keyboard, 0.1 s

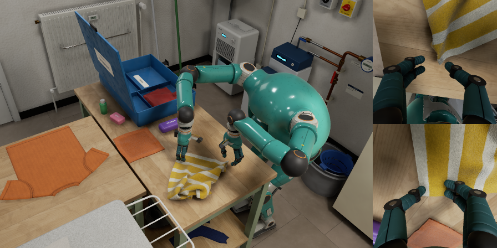R 33 1106 1096, 0 100 -1, -29 -1 -96, 37, tips 0 -27 145, 12 27 147, -12 27 147. L 238 1064 1039, 1 100 -1, -68 1 74, 39, tips 0 29 146, 12 -28 147, -12 -28 147. Base. Camera 1925, 3 64 77, 100 -4 0

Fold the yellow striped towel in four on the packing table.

R> z2 thumb 0 -1 0 L> r2 e4
